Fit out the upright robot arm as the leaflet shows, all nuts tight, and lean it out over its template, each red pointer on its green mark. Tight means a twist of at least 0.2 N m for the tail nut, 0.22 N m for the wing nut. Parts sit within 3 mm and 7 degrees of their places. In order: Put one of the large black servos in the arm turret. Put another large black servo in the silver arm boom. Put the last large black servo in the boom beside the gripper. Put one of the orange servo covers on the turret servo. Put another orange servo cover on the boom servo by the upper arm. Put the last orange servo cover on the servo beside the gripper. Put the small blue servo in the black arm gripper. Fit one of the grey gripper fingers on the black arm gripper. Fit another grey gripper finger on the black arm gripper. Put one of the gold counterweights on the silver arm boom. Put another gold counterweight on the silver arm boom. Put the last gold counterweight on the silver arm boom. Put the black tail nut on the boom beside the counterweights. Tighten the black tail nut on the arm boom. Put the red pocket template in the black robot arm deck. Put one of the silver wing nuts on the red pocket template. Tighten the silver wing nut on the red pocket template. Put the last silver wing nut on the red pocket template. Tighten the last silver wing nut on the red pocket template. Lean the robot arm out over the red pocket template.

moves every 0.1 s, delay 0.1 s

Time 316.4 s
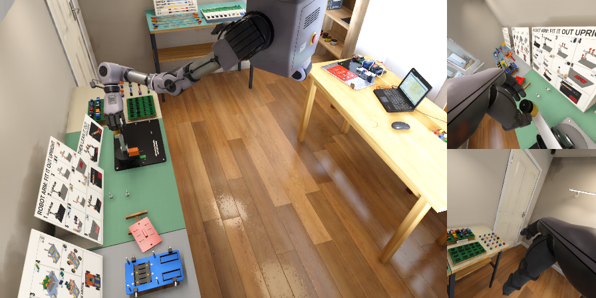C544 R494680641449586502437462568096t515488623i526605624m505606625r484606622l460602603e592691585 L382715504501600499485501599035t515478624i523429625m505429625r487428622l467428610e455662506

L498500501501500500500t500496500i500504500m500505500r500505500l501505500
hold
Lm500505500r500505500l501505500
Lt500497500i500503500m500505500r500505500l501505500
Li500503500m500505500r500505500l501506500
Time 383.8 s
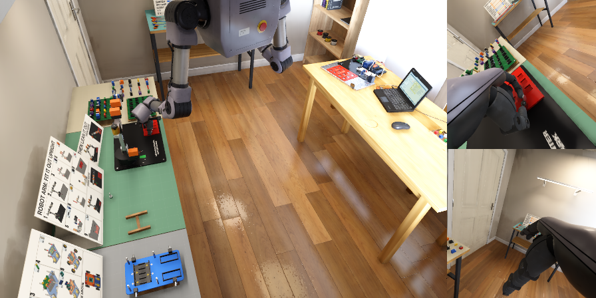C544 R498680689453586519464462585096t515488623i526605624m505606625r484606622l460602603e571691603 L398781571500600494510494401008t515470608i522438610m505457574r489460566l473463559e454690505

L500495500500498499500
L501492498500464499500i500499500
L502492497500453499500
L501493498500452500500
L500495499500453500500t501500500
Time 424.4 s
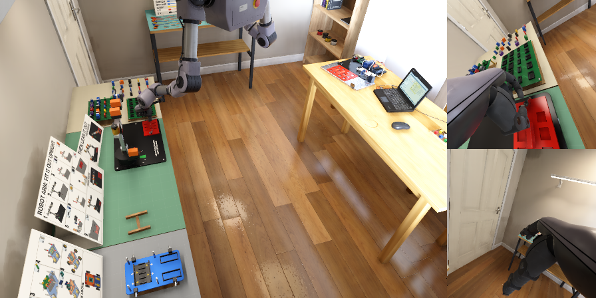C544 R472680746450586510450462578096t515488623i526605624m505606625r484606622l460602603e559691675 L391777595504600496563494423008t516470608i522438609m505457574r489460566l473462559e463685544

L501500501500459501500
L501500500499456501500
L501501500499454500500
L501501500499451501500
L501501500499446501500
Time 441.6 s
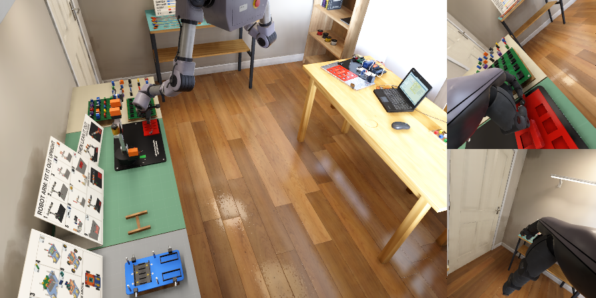C544 R472680746450586510450462578096t515488623i526605624m505606625r484606622l460602603e559691675 L390782596500600494518494402008t515470609i522437610m505457574r489460566l473462559e451685546

L501491499500469499500
L502492498500456499500t500499499i500499500
L501493499500456499500t500500499
L501494499500458500500
L502496499500458501500
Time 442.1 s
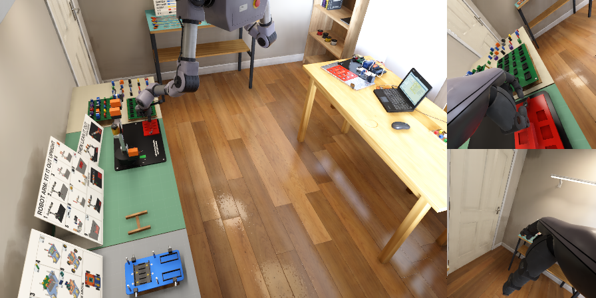C544 R472680746450586510450462578096t515488623i526605624m505606625r484606622l460602603e559691675 L391778596504600496554494416007t516469608i522438609m505457574r489460566l473462559e460685544

L502499500500458501500
L501501500499459501500
L501501500499456501500
L502501500499454501500
L502501501499450501500
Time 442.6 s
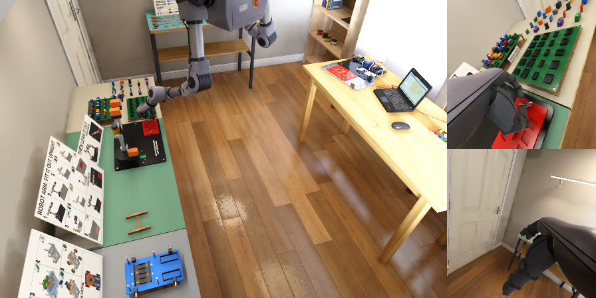C544 R472680746450586510450462578096t515488623i526605624m505606625r484606622l460602603e559691675 L391777595506600499597494477007t516470608i522438609m505457574r489460566l473462559e473689553

L501500501500445501500
L501500501499442501500
L501500501499440500500
L501499502499439500500
L501499501498439500500
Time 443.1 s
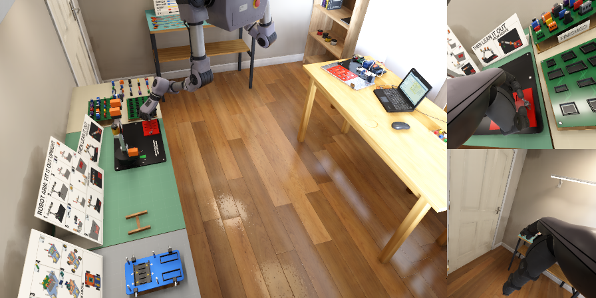C544 R472680746450586510450462578096t515488623i526605624m505606625r484606622l460602603e559691675 L392778596504600505573494568007t516470608i522438609m505457574r489460566l473462559e471693571

L501500502498440499500
L500499503499440499500
L500499501499451499500
L500501501498468499500
L500505500498485499500
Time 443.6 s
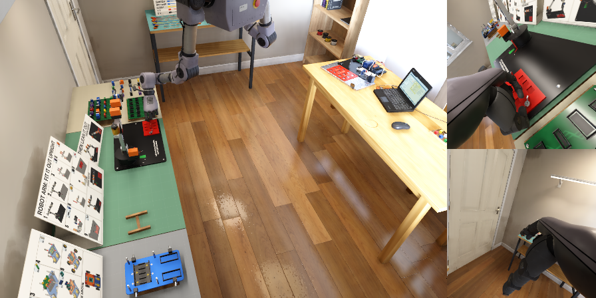C544 R472680746450586510450462578096t515488623i526605624m505606625r484606622l460602603e559691675 L392778597498600507478493597007t516470608i522438609m505457574r489460566l473462559e453693585

L500508500
L499508499500512500500
L500506498500536500500
L501505498500554500500
L501503497500560500500
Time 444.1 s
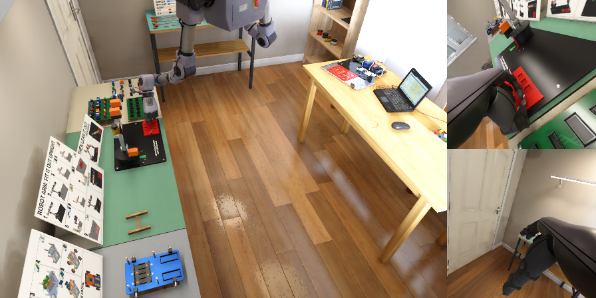C544 R472680746450586510450462578096t515488623i526605624m505606625r484606622l460602603e559691675 L392781597499600506489494599007t516470608i522438609m505457574r489460566l473462559e453693587

L500502497500562501500
L499501498500562501500
L499500498500562501500
L498499499501561501500
L498499500501557501500t499499501
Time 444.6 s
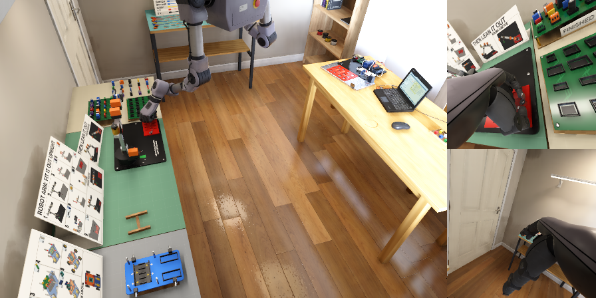C544 R472680746450586510450462578096t515488623i526605624m505606625r484606622l460602603e559691675 L392782596505600502583494555008t516470608i522437609m505457574r489460566l473462559e471693570

L499498500501552501500
L499498501501548501500i500501500
L499499501501543501500
L499499501501540500500
L499500501501537500500
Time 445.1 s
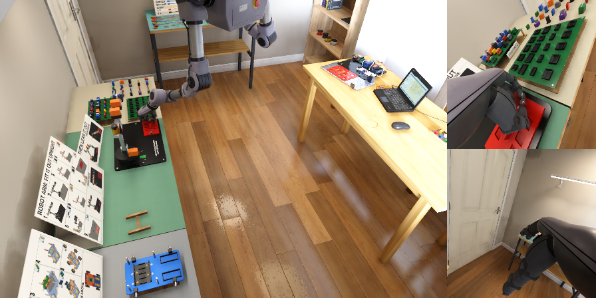C544 R472680746450586510450462578096t515488623i526605624m505606625r484606622l460602603e559691675 L391782595505600498594495465008t515469609i522437610m505457574r489460566l473462559e471689554

L499500501500537500500
L500500501500537500500t501500499
L501499501500540499500i500502500
L501499502500542499500
L501500502500548499500i500502499
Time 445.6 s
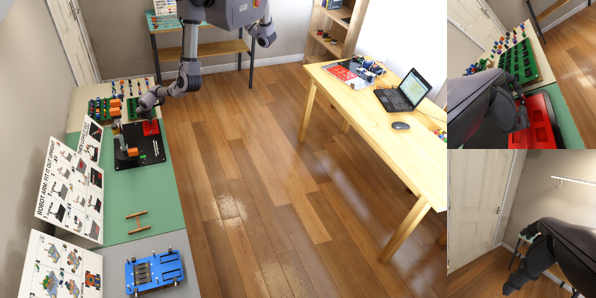C544 R472680746450586510450462578096t515488623i526605624m505606625r484606622l460602603e559691675 L390782596502600495550495414007t516469608i522437610m505457574r489460566l473462559e459686546

L501498502501539499500
L501494500501501499500
L501491498500467498500t499500500
L502492498500456499500i500499500
L500493499500457500500
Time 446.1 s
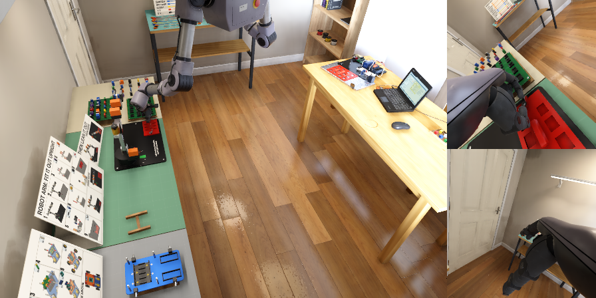C544 R472680746450586510450462578096t515488623i526605624m505606625r484606622l460602603e559691675 L391780596502600495527495404007t516470608i522439609m505457574r489460566l473462559e453685544

L501494499500458500500
L502497499500459501500
L501499500500459501500
L502501500499458501500
L501501500499455501500
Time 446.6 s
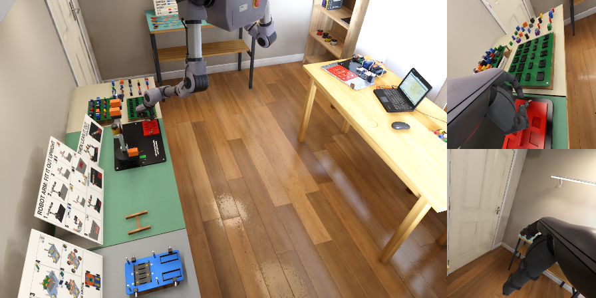C544 R472680746450586510450462578096t515488623i526605624m505606625r484606622l460602603e559691675 L391777596506600498586494449008t515470608i522438609m505457574r489460566l473462559e470687548

L502501500499454501500
L501501500499449501500
L501500501499445501500
L501500502499441501500
L502499502499439500500
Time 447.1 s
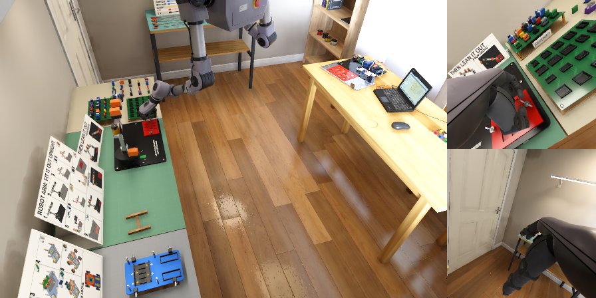C544 R472680746450586510450462578096t515488623i526605624m505606625r484606622l460602603e559691675 L392778595506600503594494533008t515470608i522438609m505457574r489460566l473462559e474691563

L502499502499439500500
L501499502499440500500
L501500502499440499500
L500499502498440499500
L500499501498452499500
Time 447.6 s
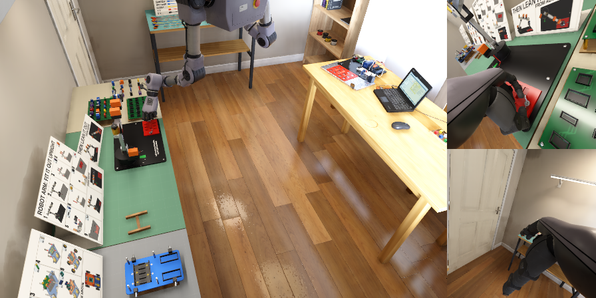C544 R472680746450586510450462578096t515488623i526605624m505606625r484606622l460602603e559691675 L393778597500600507513493599008t515470608i522438609m505457574r489460566l473462559e461694582

L500501501498471499500
L501505499499486499500
L500508500
L500507499
hold
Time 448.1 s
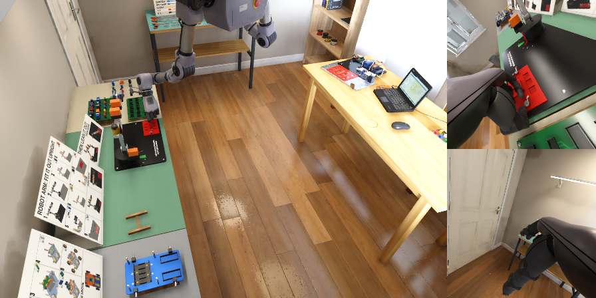C544 R472680746450586510450462578096t515488623i526605624m505606625r484606622l460602603e559691675 L393780597498600505465494594008t515470608i522437609m505457574r489460566l473462559e449692588

hold
L500500500500504500500
L500502499500524500500
L500504498500547500500
L501504498500559500500
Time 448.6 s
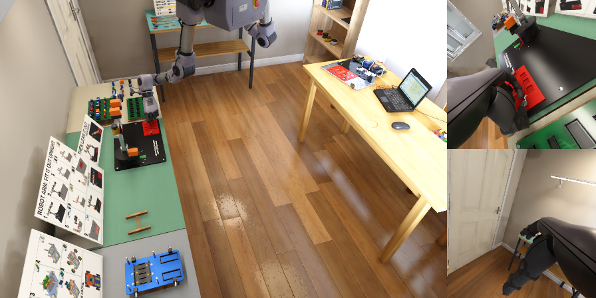C544 R472680746450586510450462578096t515488623i526605624m505606625r484606622l460602603e559691675 L392781597499600506478494597008t515470608i522438609m505457574r489460566l473462559e451692587

L500502498500561501500
L500501498500560501500
L499501498500562501500
L498500499500562501500
L499499500501560501500
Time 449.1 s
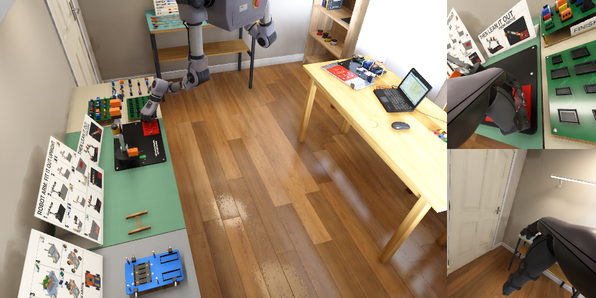C544 R472680746450586510450462578096t515488623i526605624m505606625r484606622l460602603e559691675 L392782596505600503577494564009t516470608i522437609m505457574r489460566l473462559e470693572

L499499500501555501500t500499500i500501500
L499499501501551501500
L498500502501546500500i500502500
L499500502501541500500
L499500501501538500500i500502500
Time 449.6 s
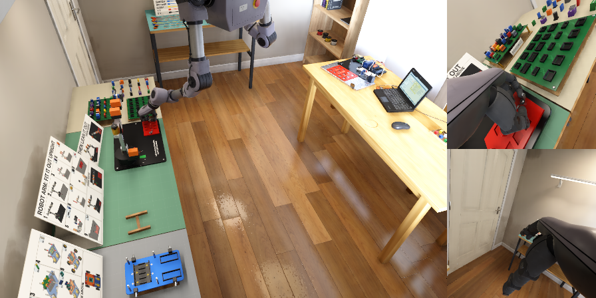C544 R472680746450586510450462578096t515488623i526605624m505606625r484606622l460602603e559691675 L391782595506600498596494473008t516469608i522437610m505457574r489460566l473462559e472690555

L500500501501537500500i500502499
L500500501500538500500
L501500502500539499500
L501500502500540499500
L500500502500544499500
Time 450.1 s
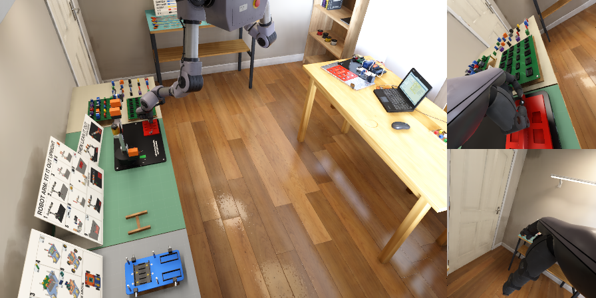C544 R472680746450586510450462578096t515488623i526605624m505606625r484606622l460602603e559691675 L391782596502600495555494417007t516469608i522438610m505457574r489460566l473462559e461687547

L501500501500549499500
L500496500501523499500t500501500
L501492498501483499500
L502491497500459499500t499500500i500499500
L501492499500455499500
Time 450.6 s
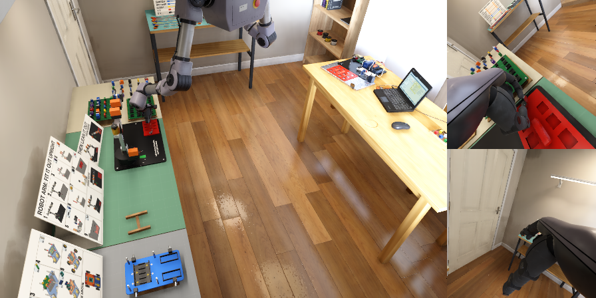C544 R472680746450586510450462578096t515488623i526605624m505606625r484606622l460602603e559691675 L390780596500600495518495402007t516470608i522439609m505457574r489460566l473462559e451685545

L500493500500457500500
L500496500500459501500
L502499499500459501500
L501501500500460501500
L501501500499458501500
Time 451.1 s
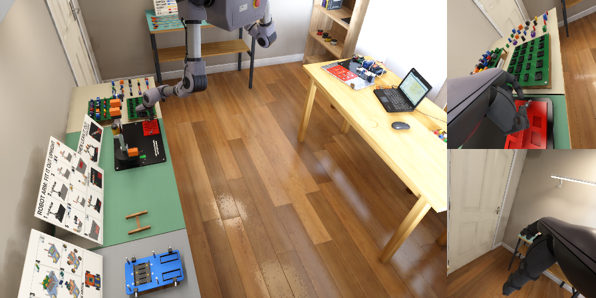C544 R472680746450586510450462578096t515488623i526605624m505606625r484606622l460602603e559691675 L391777596505600497582494443008t515470609i522438609m505457574r489460566l473462559e469687548

L502501500499455501500
L502500500499452501500
L502500500499446501500
L501500501499442501500
L501500501499440500500
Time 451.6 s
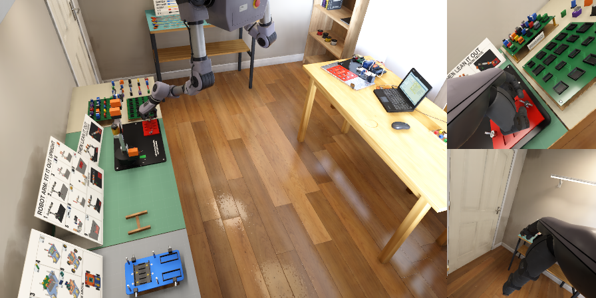C544 R472680746450586510450462578096t515488623i526605624m505606625r484606622l460602603e559691675 L392778595506600502597494524008t515470609i522438609m505457574r489460566l473462559e475691561

L501499502499440500500
L501499502499439500500
L501500502498440500500
L500500501498441499500
L499499502499445499500
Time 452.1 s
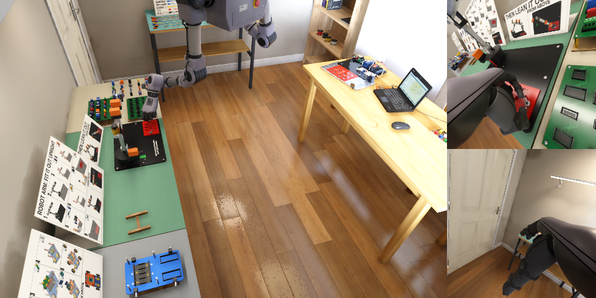C544 R472680746450586510450462578096t515488623i526605624m505606625r484606622l460602603e559691675 L393778596501600507524493597008t515470609i522438609m505457574r489460566l473462559e463694580

L499500502499461499500
L500503501498479499500
L501507500499491499500
L501508500
hold
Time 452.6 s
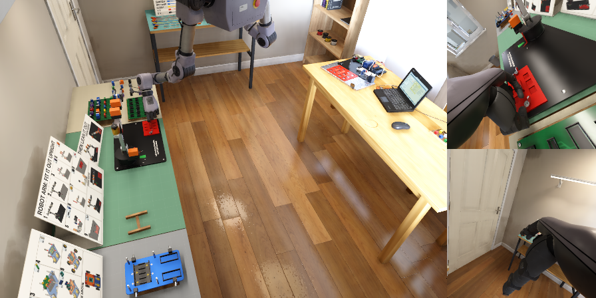C544 R472680746450586510450462578096t515488623i526605624m505606625r484606622l460602603e559691675 L393780597498600505465494594008t515470609i522438609m505457574r489460566l473462559e450692588

hold
L500500500
hold
L499501500500506500500
L499502499500526500500
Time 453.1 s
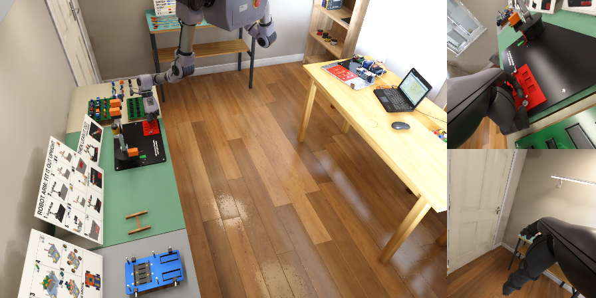C544 R472680746450586510450462578096t515488623i526605624m505606625r484606622l460602603e559691675 L393781597498600505466494594008t515470609i522438609m505457574r489460566l473462559e449692588

L499503498500545500500
L501503497500555500500
L500502498500558501500
L500502498500558501500
L499501498500558501500t500499499
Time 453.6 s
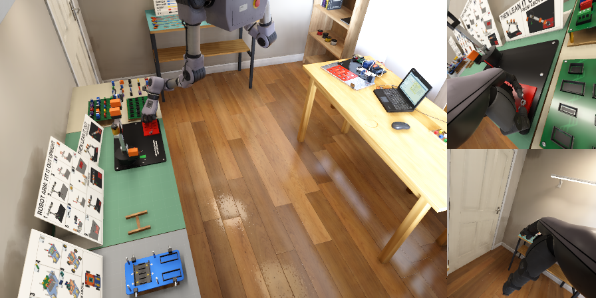C544 R472680746450586510450462578096t515488623i526605624m505606625r484606622l460602603e559691675 L392782596503600505549494587009t516471609i522437609m505457574r489460566l473462559e463694580

L498500499500557501500
L498500499501558501500
L498499500501558500500t500499500
L498499500501555500500
L498499501502549501500i500501500
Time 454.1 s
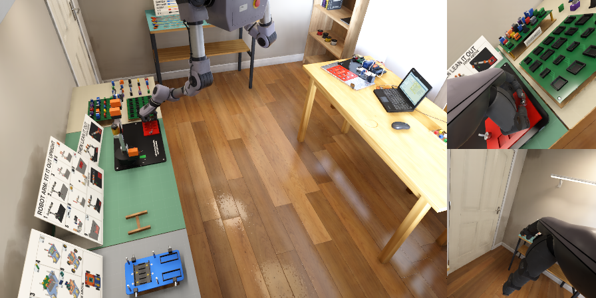C544 R472680746450586510450462578096t515488623i526605624m505606625r484606622l460602603e559691675 L392782595506600499600494502008t516470608i522436610m505457574r489460566l473462559e473691561

L498499501502542501500
L499499501501537500500i500502500
L499499502500534500500
L500499501500531500500t499499500
L500500501500529500500i500502499
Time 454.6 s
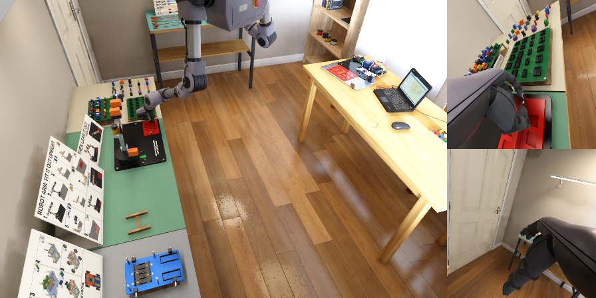C544 R472680746450586510450462578096t515488623i526605624m505606625r484606622l460602603e559691675 L391782595504600496576495436009t516470609i522437610m505457574r489460566l473462559e467688550

L501500501500527500500
L501500501500527499500t499498499
L501500502501526499500i500503498
L502501502501527499500t497497499i500504498
L502501502501526499500t496497499
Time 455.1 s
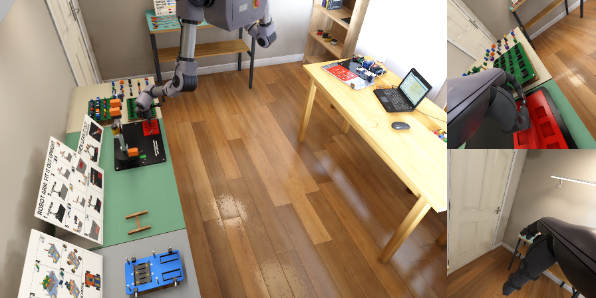C544 R472680746450586510450462578096t515488623i526605624m505606625r484606622l460602603e559691675 L390782596501600495537495407010t518471609i522436611m505457574r489460566l473462559e456686546

L501500500500493500500
Lt495495498i500505497
Lt496495498
Lt497495498
hold
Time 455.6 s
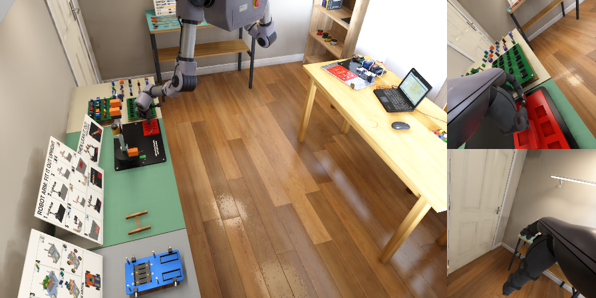C544 R472680746450586510450462578096t515488623i526605624m505606625r484606622l460602603e559691675 L390782596502600495539494408009t515471609i522437610m505457574r489460566l473462559e455685546

L501500501500503500500
L502501502501509500500
L502501503501512499500t498495498i500505497
L503501503501509499500
Lt497493498
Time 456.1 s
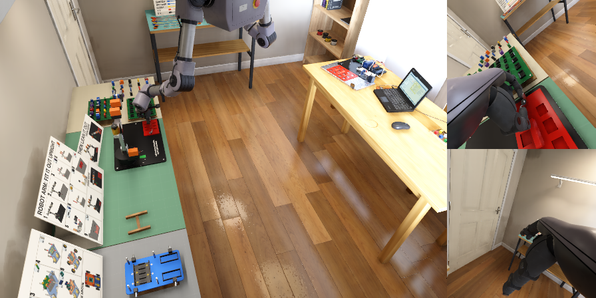C544 R472680746450586510450462578096t515488623i526605624m505606625r484606622l460602603e559691675 L390782596501600495529495404011t516472609i522437610m505457574r489460566l473462559e453685546

Lt497495498i500504497
Lt499495499i500504498
Lt500493498i500506497m500500497r500500497l500500498
Lt500492498i500507497
Lm500500497r500500497l500500497
Lm500500497r500500497
L504500502500496499500m500500497r500500497l500500498
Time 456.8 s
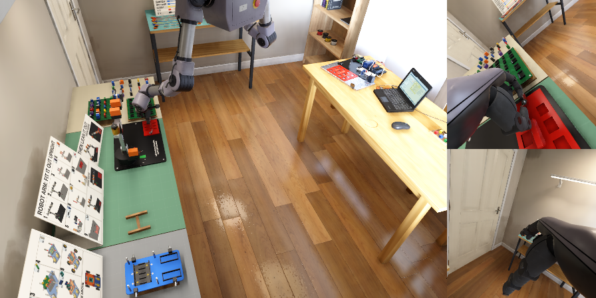C544 R472680746450586510450462578096t515488623i526605624m505606625r484606622l460602603e559691675 L390782596501600495528495404011t517472609i522437610m505456571r489460563l473462557e453685546

L504494501500481499500t498493498i500505497m500500497r500500497l500500498
L504488500500467499500m500500497r500500497l500500498
L504486500500460500500t500495497i500504497m500500497l500499498
L502493499500460501500t500500499i500502499m500500497r500499498l500499498
L501498500500460501500t500503501i501496502m500500506r500501506l500501505
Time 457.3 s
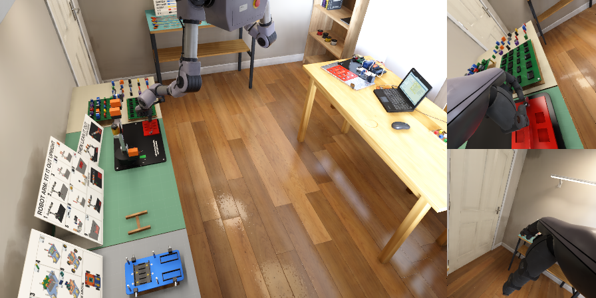C544 R472680746450586510450462578096t515488623i526605624m505606625r484606622l460602603e559691675 L391778596504600496563494423003t516466607i522441608m505456567r489460559l473462554e463686545

L500500500500500500500m500500506r500501506l500501505
Lm500500506r500501506l500501505
L496498499m500500504r500499503l500500503
Lr500499502
Ll500500501
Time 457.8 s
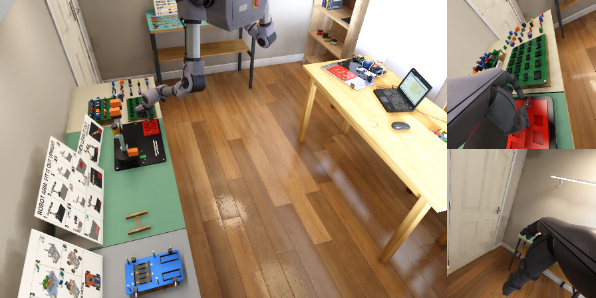C544 R472680746450586510450462578096t515488623i526605624m505606625r484606622l460602603e559691675 L391778596505600497574494433007t516469608i522437609m505457573r489461565l473463559e466686546

hold
L500501499500490500500
L499502498500474501500
L500505499500467501500
L500510501500479501500
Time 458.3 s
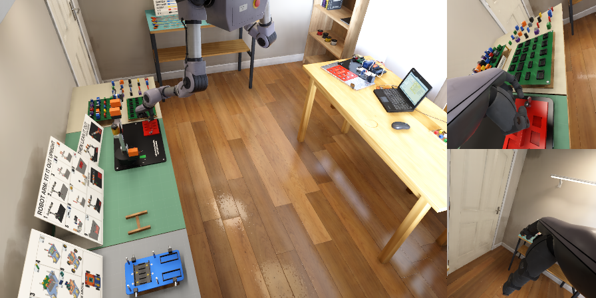C544 R472680746450586510450462578096t515488623i526605624m505606625r484606622l460602603e559691675 L391778595505600497585494447008t516470608i522437610m505457574r489460566l473463560e469687549

L500513501
L500509499
hold
hold
hold
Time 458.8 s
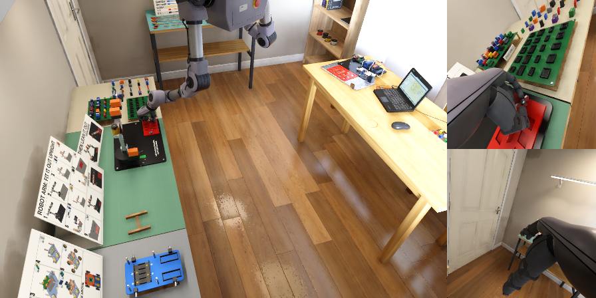C544 R472680746450586510450462578096t515488623i526605624m505606625r484606622l460602603e559691675 L391782595505600498593495464008t516470608i522437610m505457574r489460566l473463560e470689553

L500499501500510500500
L499499502499521500500
L498499502500526500500
L499499502500526500500
L499499501500526500500
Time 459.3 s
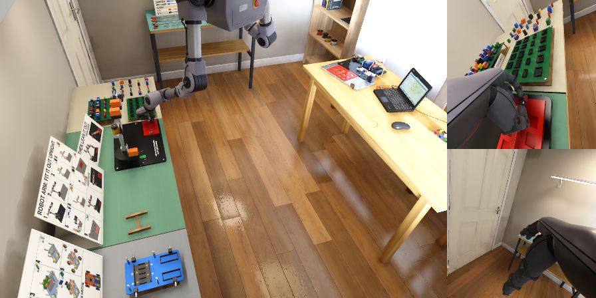C544 R472680746450586510450462578096t515488623i526605624m505606625r484606622l460602603e559691675 L390782596504600497579495438008t516470608i522437610m505457574r489460566l473463560e467688551

L499500501500526499500
L498499501500525499500
L499498501500526500500
L500499501501526500500
L499499502501527499500
